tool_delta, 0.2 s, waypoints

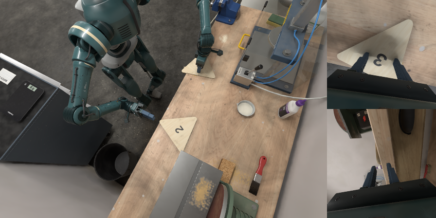R -138 875 285, 89 0 -46, 0 100 0, 29. L 162 854 602, 0 100 0, -41 0 -91, 70. Camera 1752, -8 93 36, 100 8 0

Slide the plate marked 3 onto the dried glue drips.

R500500501500500500500 L499511505500499505500
